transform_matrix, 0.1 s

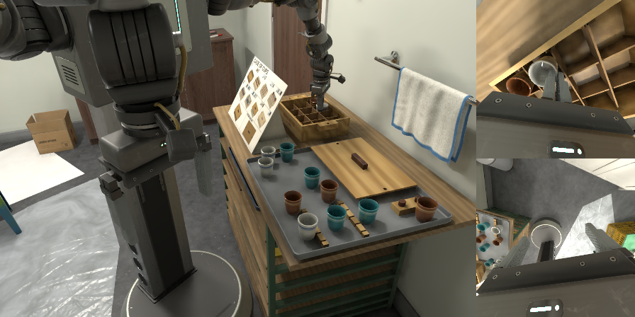R 544 -275 431, 0 0 -100, 0 -100 0, 110. L 99 800 75, -3 10 -99, 23 -97 -10, 5. Base. Camera 863 -449 718, -62 58 -53, 71 70 -7
right matrix: 1.000 0.000 0.000 0.544 0.000 -1.000 0.000 -0.275 0.000 0.000 -1.000 0.431; gripper: 0.110
left matrix: 0.972 0.232 -0.025 0.099 0.233 -0.967 0.099 0.800 -0.001 -0.102 -0.995 0.075; gripper: 0.005
base: 0.000 0.000 0.000

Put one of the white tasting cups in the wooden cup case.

right matrix: 1.000 0.000 -0.001 0.544 0.000 -1.000 0.000 -0.276 -0.001 0.000 -1.000 0.430
left matrix: 0.973 0.231 -0.025 0.099 0.232 -0.968 0.099 0.799 -0.001 -0.102 -0.995 0.075; gripper: 0.019
